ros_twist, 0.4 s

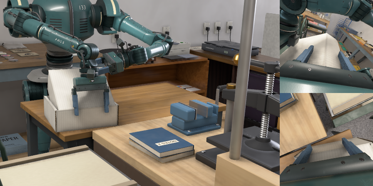R 651 -82 73, 22 0 -98, -4 -100 0, 100. L 481 -30 185, -9 -97 -21, -99 6 15, 82. Base. Camera 2058 -593 561, -86 43 -27, 44 90 4

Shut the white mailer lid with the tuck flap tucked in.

right_twist: {linear: {x: 0.000, y: 0.000, z: 0.000}, angular: {x: 0.00, y: 0.00, z: 0.00}}
right_gripper: {position: 0.100}
left_twist: {linear: {x: -0.004, y: -0.001, z: -0.016}, angular: {x: -0.01, y: -0.28, z: 0.00}}
left_gripper: {position: 0.081}
cmd_vel: {linear: {x: 0.000, y: 0.000}, angular: {z: 0.000}}
